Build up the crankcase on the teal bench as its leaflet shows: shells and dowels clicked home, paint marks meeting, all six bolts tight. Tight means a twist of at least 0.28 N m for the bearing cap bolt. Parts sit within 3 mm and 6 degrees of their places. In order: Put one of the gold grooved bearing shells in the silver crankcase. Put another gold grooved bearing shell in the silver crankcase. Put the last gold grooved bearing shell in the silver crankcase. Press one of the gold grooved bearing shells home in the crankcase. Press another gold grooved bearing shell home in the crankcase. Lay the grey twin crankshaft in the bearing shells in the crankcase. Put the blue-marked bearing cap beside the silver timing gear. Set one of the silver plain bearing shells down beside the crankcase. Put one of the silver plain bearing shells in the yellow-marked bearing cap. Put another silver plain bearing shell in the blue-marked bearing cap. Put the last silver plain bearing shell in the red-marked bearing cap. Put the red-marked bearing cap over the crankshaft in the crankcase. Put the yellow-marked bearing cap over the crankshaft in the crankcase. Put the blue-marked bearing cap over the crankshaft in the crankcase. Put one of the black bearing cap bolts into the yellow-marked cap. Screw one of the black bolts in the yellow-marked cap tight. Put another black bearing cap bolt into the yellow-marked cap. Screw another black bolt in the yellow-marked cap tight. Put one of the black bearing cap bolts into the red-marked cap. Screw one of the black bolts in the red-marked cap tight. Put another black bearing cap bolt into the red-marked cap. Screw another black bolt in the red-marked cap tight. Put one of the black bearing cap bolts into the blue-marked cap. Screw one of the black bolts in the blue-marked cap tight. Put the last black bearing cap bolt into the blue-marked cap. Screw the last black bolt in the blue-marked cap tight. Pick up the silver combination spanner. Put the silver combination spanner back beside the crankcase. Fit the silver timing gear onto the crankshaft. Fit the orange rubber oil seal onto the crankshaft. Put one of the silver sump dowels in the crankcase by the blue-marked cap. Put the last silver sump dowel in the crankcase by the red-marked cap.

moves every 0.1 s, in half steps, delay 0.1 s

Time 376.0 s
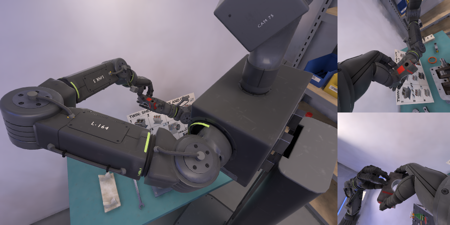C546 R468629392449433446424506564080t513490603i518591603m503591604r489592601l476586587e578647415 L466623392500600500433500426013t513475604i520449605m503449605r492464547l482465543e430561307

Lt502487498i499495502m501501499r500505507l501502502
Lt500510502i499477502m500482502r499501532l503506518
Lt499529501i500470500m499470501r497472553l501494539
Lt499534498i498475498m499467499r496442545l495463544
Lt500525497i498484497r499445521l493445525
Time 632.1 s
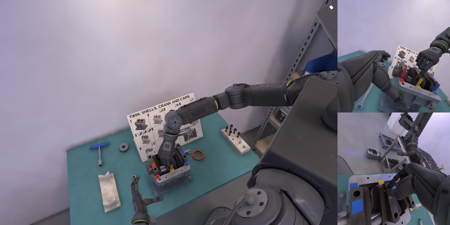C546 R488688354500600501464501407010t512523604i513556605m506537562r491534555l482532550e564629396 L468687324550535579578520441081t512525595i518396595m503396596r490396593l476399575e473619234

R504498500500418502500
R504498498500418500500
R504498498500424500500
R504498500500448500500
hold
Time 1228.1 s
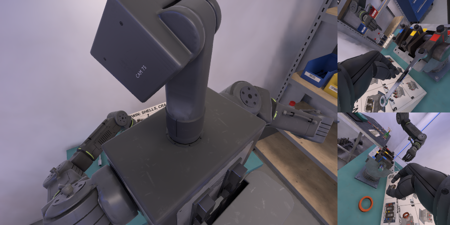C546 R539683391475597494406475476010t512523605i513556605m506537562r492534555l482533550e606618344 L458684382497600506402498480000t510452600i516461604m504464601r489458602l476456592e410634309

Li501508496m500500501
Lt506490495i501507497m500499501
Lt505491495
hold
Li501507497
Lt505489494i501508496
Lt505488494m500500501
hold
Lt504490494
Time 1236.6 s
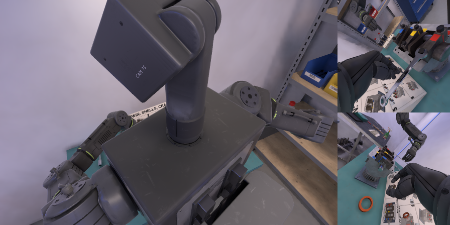C546 R539683391475597494406475476010t512523605i513556605m506537562r492534555l482533550e606618344 L458684382497600506402498480000t512454601i518459605m504466601r489458602l476456592e410634309

Lt502499499i499505498m499495503
Lt502501501i500504499m499494504
Lt502500500i500504498
Lt502503501i499502499
Lt502500500i499504499
Lt503493497i499507497m500496503
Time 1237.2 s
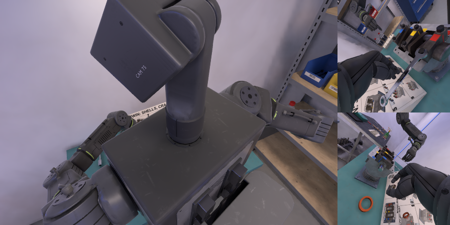C546 R539683391475597494406475476010t512523605i513556605m506537562r492534555l482533550e606618344 L458684382497600506402498480000t511454601i518459605m504467601r489458602l476456592e410634309

hold
Lt501508503i499499500m499492505
Lt501509503
hold
Lt502502501i499502499m499493504
Lt502498499i499505498m499494503
Lt502497499
hold
Lt503496499i499506498
Lt503497499i499505498
Lt502499500i499504499m499494504
Lt502500500
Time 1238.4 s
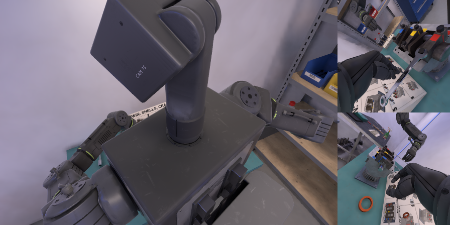C546 R539683391475597494406475476010t512523605i513556605m506537562r492534555l482533550e606618344 L458684382497600506402498480000t511454601i518459605m504466600r489458602l476456592e410634309

hold
Lt502502501i500503499m499493504
Lt502500500m499494504
hold
Lt502501501
hold
Lt502503501i499502499m499493504
Lt502506502i499501499
Lt502505502
Lt502498499i499505498m500494504
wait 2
Lt503494498i499506498m500495504
Lt503493497i499507497m500495503
Lt502495498i499506497
Lt502498499i499504498m499494503
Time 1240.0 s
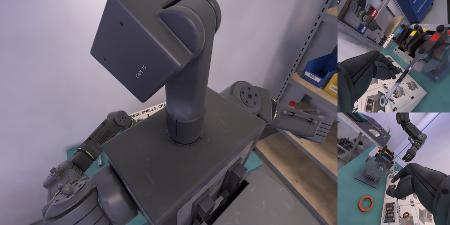C546 R539683391475597494406475476010t512523605i513556605m506537562r492534555l482533550e606618344 L458684382497600506402498480000t511455601i518459605m504467600r489458602l476456592e410634309

Lt503491496i499508497m500496503
Lt503489494i499509496m500497503
Lt503491495i499509496m500496503
Lt502497499i499505498m499495504
Lt503491496i499508497m500496503
hold
Lt501509503i499499500m499492504
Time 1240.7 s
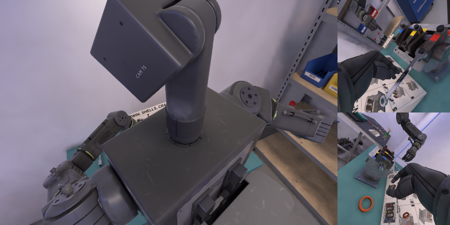C546 R539683391475597494406475476010t512523605i513556605m506537562r492534555l482533550e606618344 L458684382497600506402498480000t512454601i519460605m504466601r489458602l476456592e410634309

Lm499492504
hold
Lt503489494i498510496m500497502
Lt503487493i498511495m500498502
Lt503488494
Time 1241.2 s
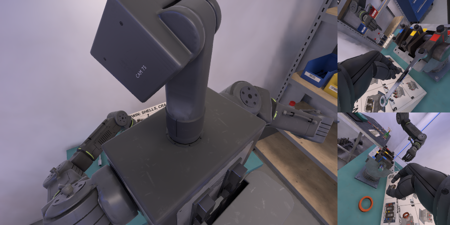C546 R539683391475597494406475476010t512523605i513556605m506537562r492534555l482533550e606618344 L458684382497600506402498480000t512454601i518460605m504466600r489458602l476456592e410634309

Lt502501501i499503499m499494504
Lt503490495i498508496m500497502
Lt503493497i498507497m500496503
Lt502496498i499506497m500495503
Lt503493497i499507497m500496503
hold
Lt503492496i499508497
Lt503494497i499508497
Lt503495498i499507497
Lt502501500i500504498m499494504
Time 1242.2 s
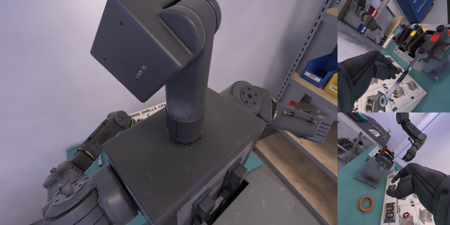C546 R539683391475597494406475476010t512523605i513556605m506537562r492534555l482533550e606618344 L458684382497600506402498480000t511454601i517459605m504467600r489458602l476456592e410634309

Lt502501501i500503499
hold
Lt502503501i499502499m499493504
Lt502504502i499501500
Li499502499m499493504
Lt502501501i499503499
Lt502503501i500502499
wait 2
Lt502504501
Lt502503501
Lt502501501i499503499
Lt502497499i499505498m499494504
Lt502498499i499504498
Lt502499500
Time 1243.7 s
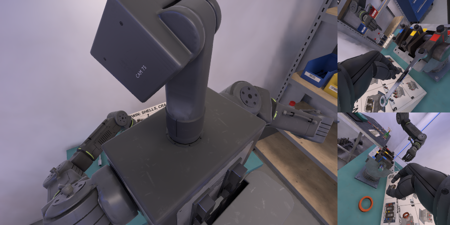C546 R539683391475597494406475476010t512523605i513556605m506537562r492534555l482533550e606618344 L458684382497600506402498480000t511455601i518459605m504467600r489458602l476456592e410634309

Lt503491496i499508497m500496503
Lt504489494i499509496m500497502
Lt503494497i499506497m500496503
Lt501508503i499499500m499493504
Lt502491495i497507496m500497502
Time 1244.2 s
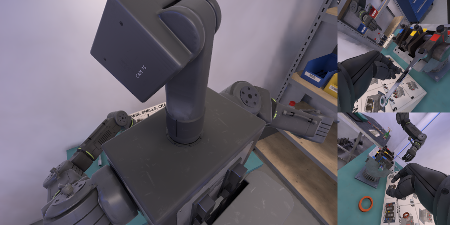C546 R539683391475597494406475476010t512523605i513556605m506537562r492534555l482533550e606618344 L458684382497600506402498480000t512453601i519461604m504466601r489458602l476456592e410634309

Lt503489494i498509496m500498502
Lt503488494i498510496
Lt504488494i499510496
Lt503492496i499508497m500497503
Lt504497499i501507497m499495504
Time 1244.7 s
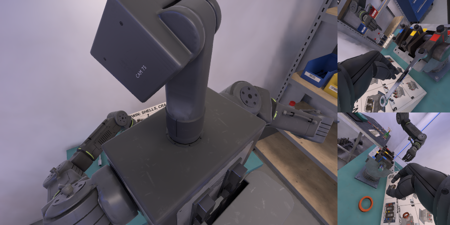C546 R539683391475597494406475476010t512523605i513556605m506537562r492534555l482533550e606618344 L458684382497600506402498480000t509452600i515459605m504467600r489458602l476456592e410634309

Li501507497
Lt503499500i500505498m499494504
L500496496t503506502i500496501m499489504r500495500l500496500
L500494496t502518503i501489501m499484504r500488501l500490500
L496494496498496498500t502524504i500487500m499476505r500484501l500487500
L494494496496490496500t501526505i501485501m499480506r500489500l500491500
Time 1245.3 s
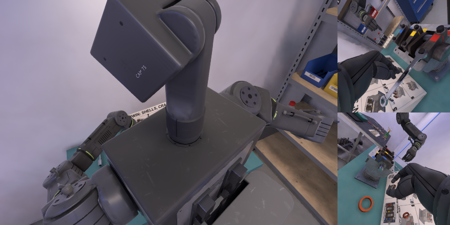C546 R539683391475597494406475476010t512523605i513556605m506537562r492534555l482533550e606618344 L458684382497600506402498480000t511454601i518458605m504466600r489455602l476454592e410633308

L492496496494486496500t501526506i500487501m499481507r500494499l501493500
L492496494492484496500i500487501l501495500
L490496494492484496500i499495500m500491502
L490496494492484496500
L490498496492484496500
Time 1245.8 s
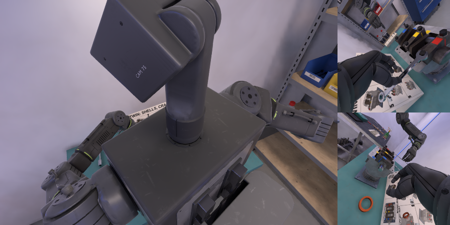C546 R539683391475597494406475476010t512523605i513556605m506537562r492534555l482533550e606618344 L456683382499600501404499471023t513479605i518442605m503445605r489441602l477439592e409634307

L492498496492486496500
L494498496
hold
hold
hold
